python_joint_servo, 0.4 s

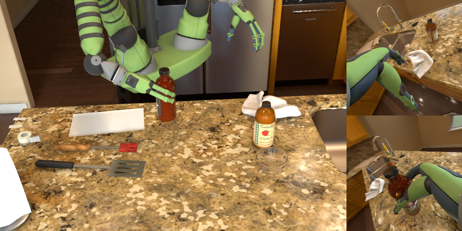R joints 20 7 -25 119 67 55 -67, 497 -410 166, 15 78 -61, 98 -19 0, 73, tips 15 -3 146, 23 84 145, 6 86 145. L joints -47 18 -8 115 -56 42 74, 521 -8 211, 0 0 -100, -100 0 0, 118, tips 15 27 141, 23 -110 144, 6 -110 144. Torso joints 499. Camera 1410 -1212 878, -61 56 -56, 70 71 -6
right.servo_j([0.358, 0.129, -0.439, 2.085, 1.177, 0.956, -1.166])
right.gripper.move(0.073)
right.move_thumb(0.015, -0.003, 0.146)
right.move_index(0.023, 0.084, 0.145)
right.move_middle(0.006, 0.086, 0.145)
left.servo_j([-0.813, 0.313, -0.136, 2.004, -0.986, 0.737, 1.300])
left.gripper.move(0.118)
left.move_thumb(0.015, 0.027, 0.141)
left.move_index(0.023, -0.110, 0.144)
left.move_middle(0.006, -0.110, 0.144)
torso.move(0.499)

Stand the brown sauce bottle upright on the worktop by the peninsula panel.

right.servo_j([0.438, 0.209, -0.486, 1.924, 1.297, 0.932, -1.110])
right.gripper.move(0.058)
right.move_thumb(0.018, 0.026, 0.149)
right.move_index(0.021, 0.058, 0.138)
right.move_middle(0.006, 0.069, 0.140)
